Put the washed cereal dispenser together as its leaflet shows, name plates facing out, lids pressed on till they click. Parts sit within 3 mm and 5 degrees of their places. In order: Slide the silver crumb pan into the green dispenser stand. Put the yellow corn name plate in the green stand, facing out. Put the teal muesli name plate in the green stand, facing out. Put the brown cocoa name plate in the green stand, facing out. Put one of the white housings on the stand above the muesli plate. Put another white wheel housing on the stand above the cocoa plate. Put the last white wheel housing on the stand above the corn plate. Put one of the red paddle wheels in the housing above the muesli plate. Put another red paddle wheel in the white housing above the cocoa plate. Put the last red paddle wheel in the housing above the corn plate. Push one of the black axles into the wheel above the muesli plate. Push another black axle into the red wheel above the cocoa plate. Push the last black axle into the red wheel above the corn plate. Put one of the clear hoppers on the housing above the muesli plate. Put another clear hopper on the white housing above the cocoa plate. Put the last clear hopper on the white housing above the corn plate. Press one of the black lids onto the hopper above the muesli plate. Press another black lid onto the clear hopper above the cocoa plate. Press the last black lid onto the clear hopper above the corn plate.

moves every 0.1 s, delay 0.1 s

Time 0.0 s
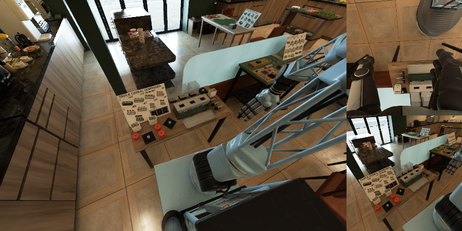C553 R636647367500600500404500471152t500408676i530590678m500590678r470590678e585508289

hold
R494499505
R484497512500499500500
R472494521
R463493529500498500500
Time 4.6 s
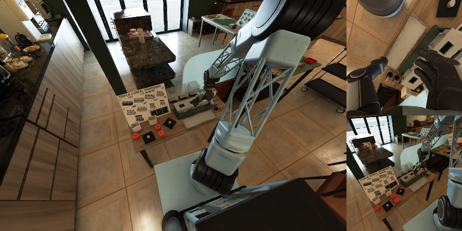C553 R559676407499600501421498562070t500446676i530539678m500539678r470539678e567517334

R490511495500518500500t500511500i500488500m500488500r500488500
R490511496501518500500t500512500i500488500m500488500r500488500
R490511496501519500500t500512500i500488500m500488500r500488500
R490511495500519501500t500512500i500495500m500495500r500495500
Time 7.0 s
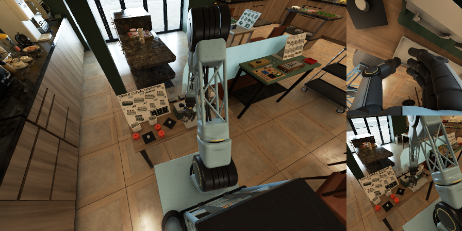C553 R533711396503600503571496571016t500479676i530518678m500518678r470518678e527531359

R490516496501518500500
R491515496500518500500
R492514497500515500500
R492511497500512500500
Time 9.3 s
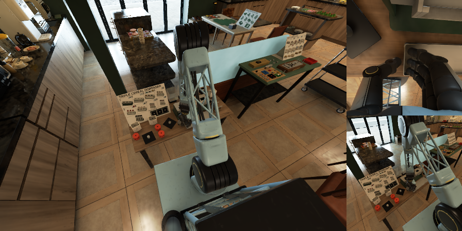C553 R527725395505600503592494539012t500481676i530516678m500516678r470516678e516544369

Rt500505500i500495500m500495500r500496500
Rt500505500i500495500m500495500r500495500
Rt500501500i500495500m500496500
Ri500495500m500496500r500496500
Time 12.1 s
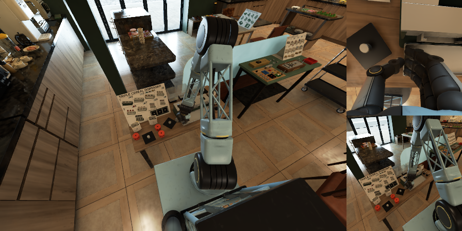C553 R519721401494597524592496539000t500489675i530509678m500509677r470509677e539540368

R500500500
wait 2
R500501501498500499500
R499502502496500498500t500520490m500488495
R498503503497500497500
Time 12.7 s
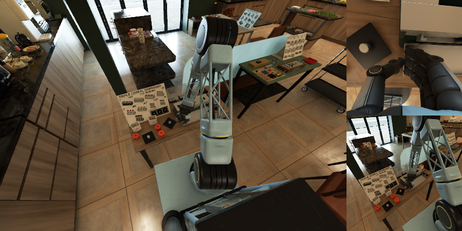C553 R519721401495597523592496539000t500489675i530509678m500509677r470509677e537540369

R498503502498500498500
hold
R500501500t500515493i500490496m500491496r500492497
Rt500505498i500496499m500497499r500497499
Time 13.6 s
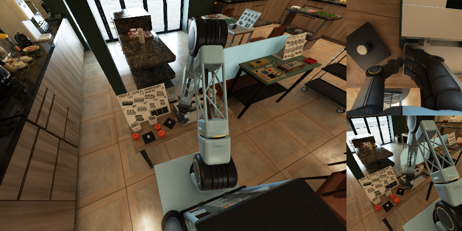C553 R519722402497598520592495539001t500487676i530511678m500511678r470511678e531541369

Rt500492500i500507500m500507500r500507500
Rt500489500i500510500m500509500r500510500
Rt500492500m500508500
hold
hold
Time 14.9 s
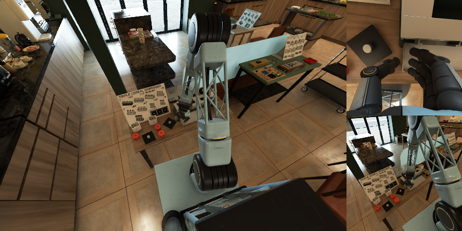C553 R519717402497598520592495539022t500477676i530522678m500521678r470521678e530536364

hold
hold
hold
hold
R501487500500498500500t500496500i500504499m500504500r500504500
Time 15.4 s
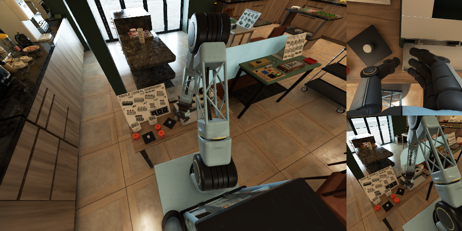C553 R519717402497598520592495539022t500477676i530522678m500521678r470521678e530536364

R503474499500495500500t500492500i500507499m500507500r500508500
R506463499499491500500t500489500i500510500m500510500r500510500
R508461499499486499500t500488500i500511500m500511500r500511500
R509468500499483499500t500488500i500512500m500512500r500511500
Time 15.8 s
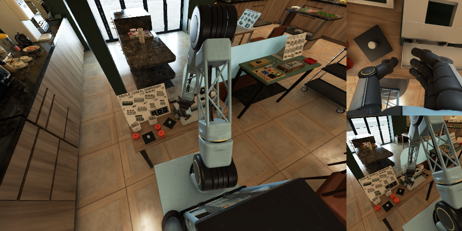C553 R520707402496598519589495545034t500470676i530528678m500527678r470528678e530529356

R510477499499481499500t500488500i500512500m500512500r500512500
R511485500498481500500t500488500i500512500m500512500r500512500
R510489500498481500500t500488500i500512500m500512500r500512500
R510491500499481500500t500487500i500512500m500512500r500512500
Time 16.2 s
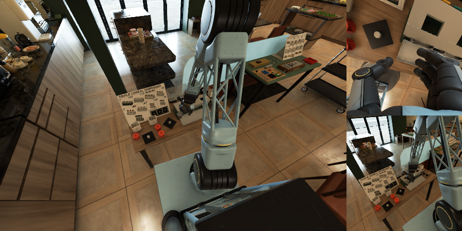C553 R524697401492598516574495567062t500457676i530542678m500542678r470542678e537521347

R510493500499482499500t500487500i500512500m500512500r500512500
R509496500499484499500t500487500i500512500m500512500r500512500
R506497500499487500500
R505498499499490500500
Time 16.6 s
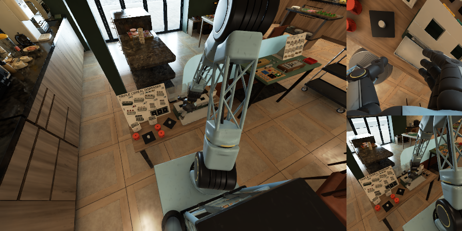C553 R528694401489599513553495584090t500443676i530556678m500556678r470556678e545520345

R505499499499490500500
R506500499499487500500
R508501500499484499500
R510501500500482499500
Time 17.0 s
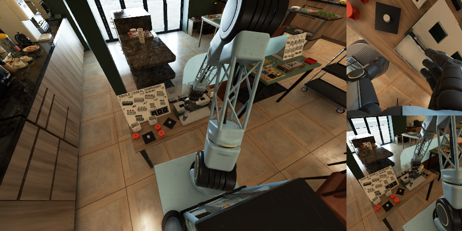C553 R530693400488599509538496592100t500438676i530560678m500560678r470560678e551520345

R510502500500481499500
R511503499499481499500
R510505499499481499500
R509505499500481499500
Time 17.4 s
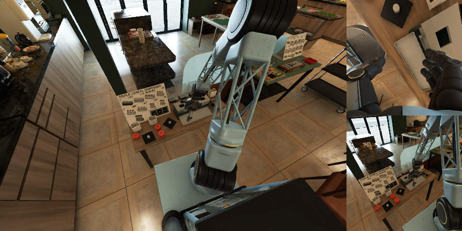C553 R534694400487599505512496599100t500438676i530560678m500560678r470560678e557522346

R509505499500481499500
R510505500500481499500
R510505500500481499500
R510505499500481499500
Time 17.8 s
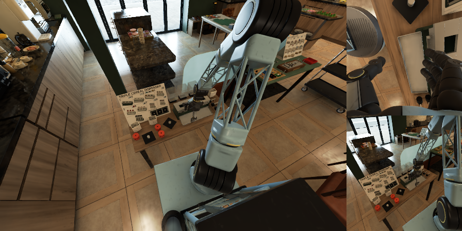C553 R539696400488599501483496598100t500438676i530560678m500560678r470560678e563525348

R510505499500481498500
R509506499500481498500
R509507499500481499500
R510507499500481499500
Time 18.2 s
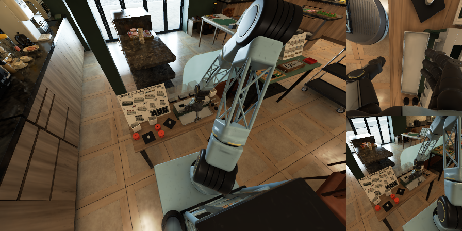C553 R543698399490599498456497590100t500438676i530560678m500560678r470560678e567527350

R510507499501481499500
R509507499501481499500
R509508499500481499500e511507505
R510509499500481498500e511508506
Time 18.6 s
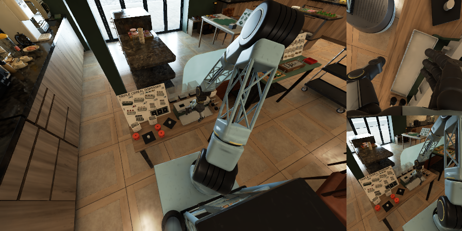C553 R547702399492600496432497573100t500438676i530560678m500560678r470560678e572530352

R510509499501481498500e509507505
R509508499501481499500e508506504
R509508499501481499500
R510508499501481499500
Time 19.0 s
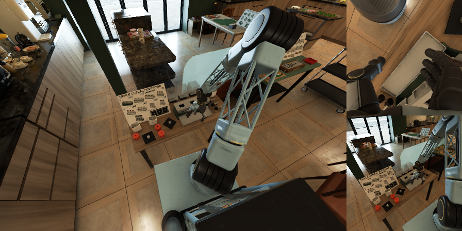C553 R551706398495600495414498551100t500438676i530560678m500560678r470560678e576533354

R509508499501480499500
R509508499501481499500
R510508499501481499500
R510508499502481500500
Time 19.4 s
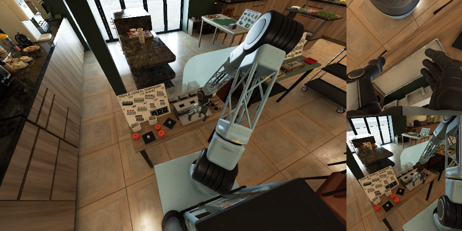C553 R555709398498600495403499524100t500438676i530560678m500560678r470560678e579536355

R510508498502481500500
R509509498501481499500
R509509499501481499500
R510508499501481500500
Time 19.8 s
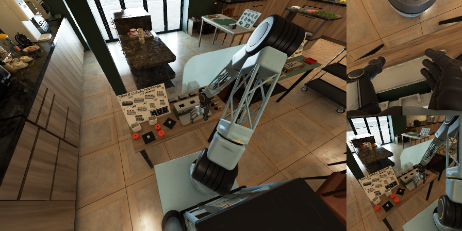C553 R559713397499600496400499496100t500438676i530560678m500560678r470560678e583539356

R511508498502481500500
R510508498502481500500
R508508499501481500500
R509507499501482500500
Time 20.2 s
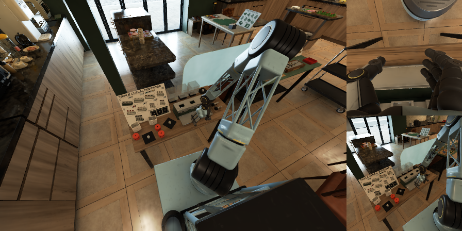C553 R563716397500600498405499468100t500438676i530560678m500560678r470560678e587542357

R508507499502484500500
R506508499501487500500
R504509501501490500500
R502513504
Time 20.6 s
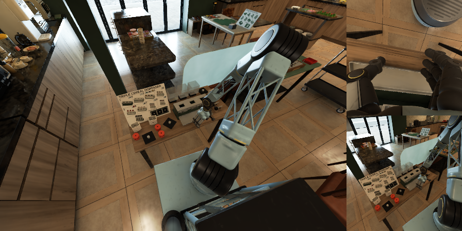C553 R567720397500600500416500446100t500438676i530560678m500560678r470560678e592545357

R498516506500498500500e499514513
R496513508e499512511
R496505510e499507507
R496500510e499504504
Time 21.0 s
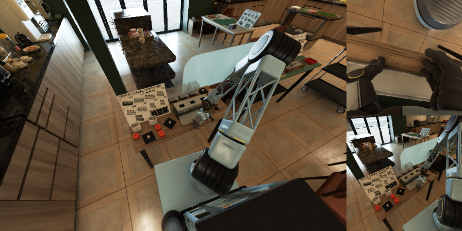C553 R567725399500600500419499442100t500438676i530560678m500560678r470560678e592550361

R496500510e500503503
R496500510e500504503
R496500509e500503502
R497500506e499502502
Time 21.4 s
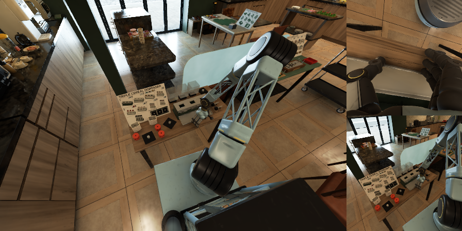C553 R565726403500600500419499442100t500438676i530560678m500560678r470561678e592551363

Re499500501
hold
Rr500500501
hold
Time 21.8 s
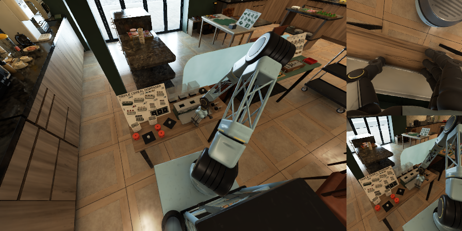C553 R564726405500600500419500442100t500438676i530560678m500560678r470561678e592552363

Rr500499501
Rr500499500
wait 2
R497499507
R495498513501500500500
R493496516502500500500
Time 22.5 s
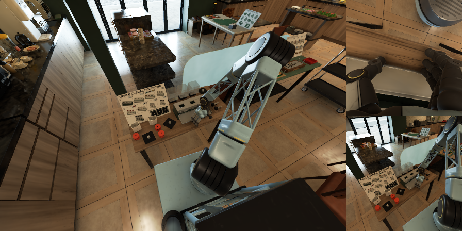C553 R563725406500600500419500442100t500438676i530560678m500560678r470561678e592552363

R493495515503500501500
R494495515505500502500
R494496515505500503500
R493497515505500503500
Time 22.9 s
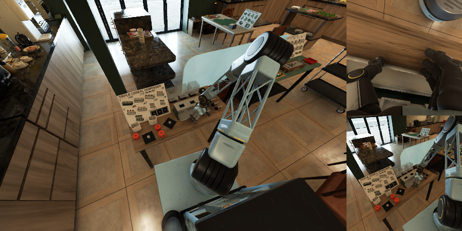C553 R561724413498600505419501442100t500438676i530560678m500560678r470561678e591552364

R493498515506500502500e496499501
R494499513505500501500r500499499e494499502
R496499509503500501500e495499502
R498500505502500501500
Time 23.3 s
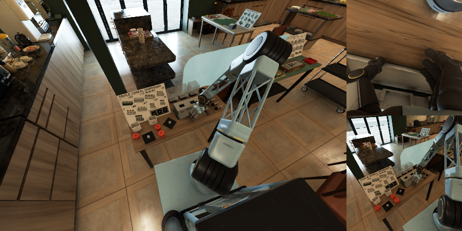C553 R558723419495599512419503442100t500438676i530560678m500560678r470560678e590552364

hold
Rr500501500
hold
Rt500499500
Rr500501501
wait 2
R499500504
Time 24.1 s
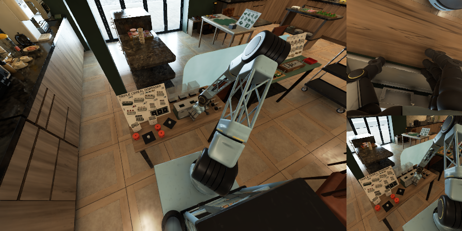C553 R558723420495599513419503442100t500437676i530560678m500560678r470561678e588551365

R498500507
R498500508500500501500r500499500
R498500507501499501500
R498500506
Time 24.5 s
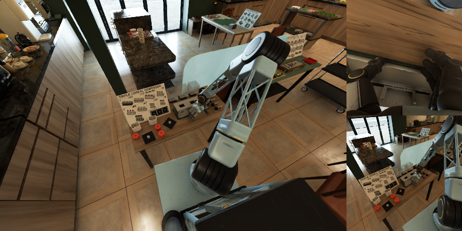C553 R557723422494599513419503442100t500437676i530560678m500560678r470561678e590553365

R497500506
R498500504r500499499
hold
hold
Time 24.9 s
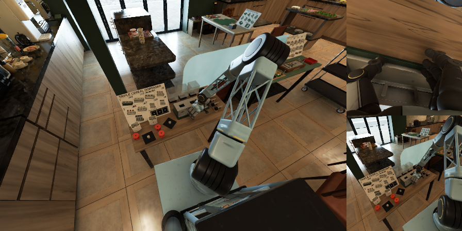C553 R556723424494599514419503441100t500437676i530560678m500560678r470561678e590554366

hold
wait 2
R503498492r500500501
R507496483
R511492476
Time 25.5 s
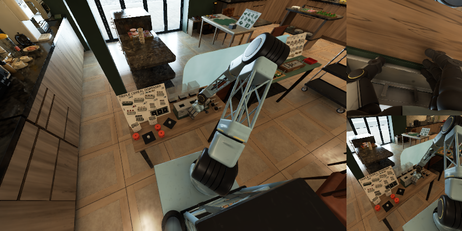C553 R557723423494599514419503441100t500437676i530560678m500560678r470560678e590553365

R512488474
R510486476
R509485480
R506489486
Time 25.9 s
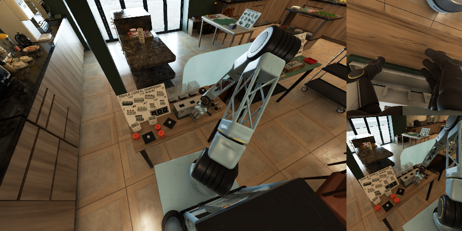C553 R561718413494599514419503441100t500437676i530560678m500560678r470560678e590545359

R504493492
R501497495
hold
R500500500
